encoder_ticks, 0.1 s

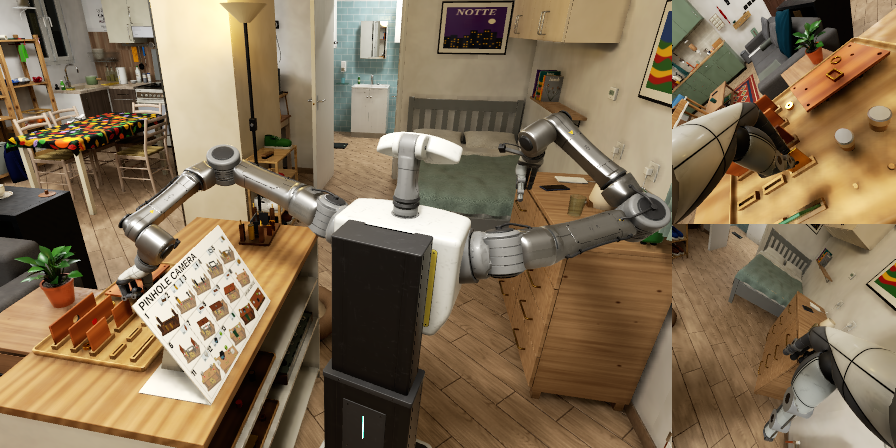R joints 76 70 -31 111 -103 102 -129, 546 -237 327, 0 0 -100, 100 0 0, 104, tips 9 -10 133, 25 112 135, 7 113 135, -11 113 131. L joints 82 101 117 98 -69 -65 -85, -211 696 78, 1 -7 -100, 26 -96 7, 0, tips 17 -42 135, 18 -59 136, 7 -47 80, -11 -43 71. Torso joints 697. Base. Camera -877 -262 808, 81 40 -42, 44 -90 0
2907,2850,1700,3309,881,3209,581,104,9,-10,133,25,112,135,7,113,135,-11,113,131,2978,3199,3380,3161,1258,1314,1077,0,17,-42,135,18,-59,136,7,-47,80,-11,-43,71,697,0,0,2048

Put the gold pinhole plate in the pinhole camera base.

2907,2850,1700,3309,881,3209,581,104,9,-10,133,25,112,135,7,113,135,-11,113,131,2978,3199,3380,3161,1258,1314,1076,0,19,-65,125,22,-35,124,7,-47,77,-11,-43,68,697,0,0,2048
